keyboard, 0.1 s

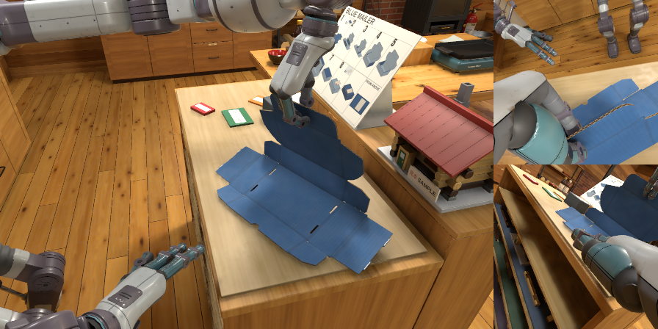R -165 589 373, 14 95 27, 45 -31 84, 35, tips 72 128 92, 38 177 120, 6 190 126. L 115 342 681, 30 92 26, 70 -39 60, 0, tips 22 -47 153, 29 -65 154, 7 -65 154. Base. Camera 1388, 0 57 82, 100 1 0

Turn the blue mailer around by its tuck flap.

L> d3 f1 s5 e4
